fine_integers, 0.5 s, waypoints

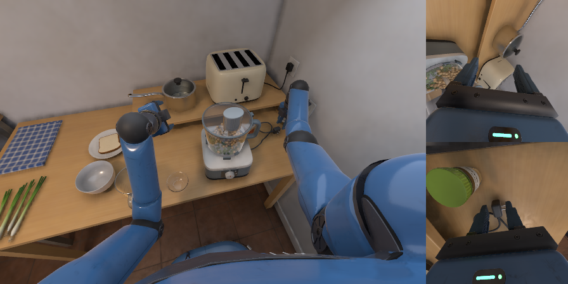R 624 -541 63, 0 0 -100, -99 -11 0, 38. L 585 41 300, 78 -24 -58, 63 23 74, 78. Base. Camera 103 -19 726, 59 -15 -79, -25 -97 0
62401,-54103,6329,-23351,20984,3,3778,58526,4068,30003,14814,16725,4743,7773,0,0,0

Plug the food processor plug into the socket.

62213,-54510,1960,-23158,21175,-23,3778,58526,4067,29987,14813,16725,4743,7774,11,5,0
